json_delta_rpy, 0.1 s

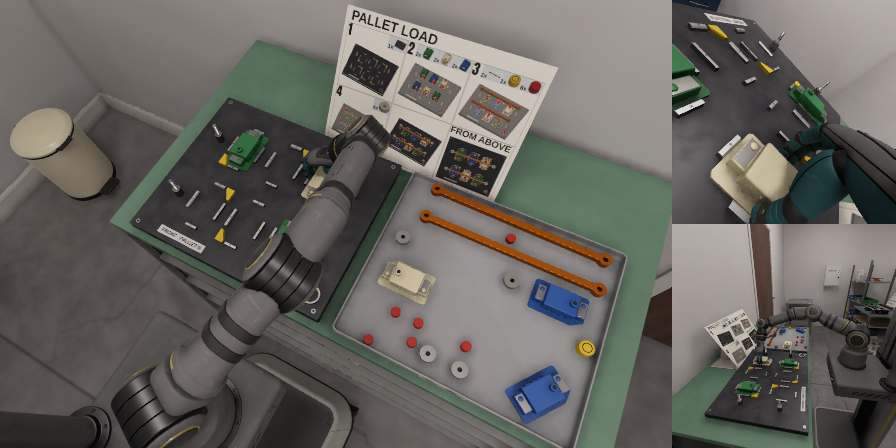R 580 43 43, -2 -1 -100, 1 100 -1, 51, tips 13 7 105, 20 70 105, 5 71 105. Base. Camera 164 -274 869, 36 26 -90, 47 -88 -7

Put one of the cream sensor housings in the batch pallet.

{"arm": {"position": {"x": 0.0, "y": -0.1, "z": 0.8}, "grip": 0.70}}
